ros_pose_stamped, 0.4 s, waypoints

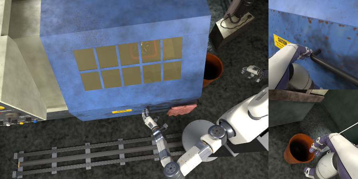R 266 -464 940, -1 0 -100, 100 3 -1, 38, tips 15 21 125, 23 73 125, 6 73 125, -10 40 66, -22 39 60. L 452 408 1017, 52 -58 -63, -85 -46 -27, 96, tips 15 12 123, 24 -100 126, 4 -106 125, -13 -107 122, -28 -104 102. Base. Camera 217 671 2565, 29 -16 -94, -57 -82 -4
right_pose: {position: {x: 0.2658, y: -0.4644, z: 0.9405}, orientation: {x: -0.695, y: -0.719, z: 0.003, w: 0.003}}
right_gripper: {position: 0.0376}
right_thumb: {thumb_x: 0.0153, thumb_y: 0.0206, thumb_z: 0.1249}
right_index: {index_x: 0.0234, index_y: 0.0733, index_z: 0.1254}
right_middle: {middle_x: 0.0059, middle_y: 0.0731, middle_z: 0.1254}
right_ring: {ring_x: -0.0098, ring_y: 0.0404, ring_z: 0.0658}
right_little: {little_x: -0.0216, little_y: 0.0389, little_z: 0.0597}
left_pose: {position: {x: 0.4523, y: 0.4083, z: 1.0167}, orientation: {x: 0.747, y: -0.508, z: 0.415, w: 0.103}}
left_gripper: {position: 0.0960}
left_thumb: {thumb_x: 0.0151, thumb_y: 0.0122, thumb_z: 0.1230}
left_index: {index_x: 0.0235, index_y: -0.0999, index_z: 0.1260}
left_middle: {middle_x: 0.0040, middle_y: -0.1062, middle_z: 0.1253}
left_ring: {ring_x: -0.0125, ring_y: -0.1069, ring_z: 0.1216}
left_little: {little_x: -0.0282, little_y: -0.1044, little_z: 0.1022}
base: {forward: 0.0000, left: 0.0000, turn_left: 0.000}

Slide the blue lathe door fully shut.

right_pose: {position: {x: 0.2647, y: -0.4651, z: 0.9405}, orientation: {x: -0.695, y: -0.719, z: 0.002, w: 0.002}}
right_gripper: {position: 0.0380}
right_thumb: {thumb_x: 0.0154, thumb_y: 0.0206, thumb_z: 0.1249}
right_middle: {middle_x: 0.0058, middle_y: 0.0740, middle_z: 0.1254}
right_ring: {ring_x: -0.0098, ring_y: 0.0404, ring_z: 0.0651}
right_little: {little_x: -0.0213, little_y: 0.0388, little_z: 0.0597}
left_pose: {position: {x: 0.4038, y: 0.4614, z: 1.0394}, orientation: {x: 0.744, y: -0.514, z: 0.415, w: 0.098}}
left_gripper: {position: 0.0958}
left_thumb: {thumb_x: 0.0150, thumb_y: 0.0120, thumb_z: 0.1231}
left_index: {index_x: 0.0228, index_y: -0.1004, index_z: 0.1258}
base: {forward: -0.0001, left: -0.0002, turn_left: 0.000}
